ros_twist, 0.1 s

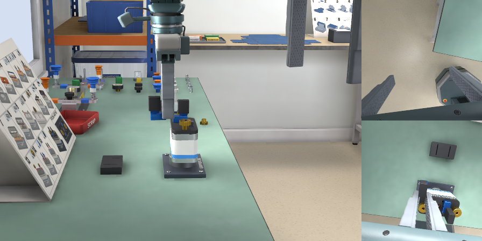R 675 -39 144, -2 0 -100, -34 -94 1, 16. L 622 404 307, 0 0 -100, 0 -100 0, 128. Base. Camera 1125 1062 439, -39 -89 -26, -92 40 1

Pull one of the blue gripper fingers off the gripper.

right_twist: {linear: {x: 0.139, y: 0.028, z: -0.203}, angular: {x: 0.01, y: -0.02, z: -0.04}}
right_gripper: {position: 0.009}
left_twist: {linear: {x: 0.000, y: 0.000, z: 0.000}, angular: {x: 0.00, y: 0.00, z: 0.00}}
left_gripper: {position: 0.128}
cmd_vel: {linear: {x: 0.000, y: 0.000}, angular: {z: 0.00}}
